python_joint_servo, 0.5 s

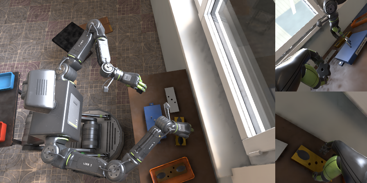R joints 95 19 -89 64 66 -70 52, 669 -95 43, -1 2 -100, 100 -4 -1, 62, tips 15 8 125, 24 85 125, 7 85 126, -10 40 66, -21 39 60. L joints 105 62 -97 141 36 -64 73, 454 141 96, 48 -8 -87, -81 34 -48, 36, tips 15 -21 124, 24 -75 125, 6 -69 125, -10 -43 56, -22 -42 51. Torso joints 225. Base. Camera 504 -333 1158, -6 40 -92, 100 -2 -7
right.servo_j([1.666, 0.334, -1.547, 1.124, 1.151, -1.221, 0.902])
right.gripper.move(0.062)
right.move_thumb(0.015, 0.008, 0.125)
right.move_index(0.024, 0.085, 0.125)
right.move_middle(0.007, 0.085, 0.126)
right.move_ring(-0.010, 0.040, 0.066)
right.move_little(-0.021, 0.039, 0.060)
left.servo_j([1.826, 1.075, -1.687, 2.460, 0.621, -1.111, 1.274])
left.gripper.move(0.036)
left.move_thumb(0.015, -0.021, 0.124)
left.move_index(0.024, -0.075, 0.125)
left.move_middle(0.006, -0.069, 0.125)
left.move_ring(-0.010, -0.043, 0.056)
left.move_little(-0.022, -0.042, 0.051)
torso.move(0.225)
base.move(0.000, 0.000, 0.000)

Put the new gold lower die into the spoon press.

right.servo_j([1.624, 0.345, -1.557, 1.149, 1.117, -1.189, 0.923])
right.gripper.move(0.064)
right.move_thumb(0.015, 0.007, 0.125)
right.move_index(0.024, 0.086, 0.125)
right.move_middle(0.006, 0.086, 0.126)
right.move_ring(-0.010, 0.040, 0.065)
left.gripper.move(0.020)
left.move_thumb(0.017, -0.043, 0.118)
left.move_index(0.021, -0.060, 0.122)
left.move_middle(0.007, -0.062, 0.123)
left.move_ring(-0.010, -0.044, 0.056)
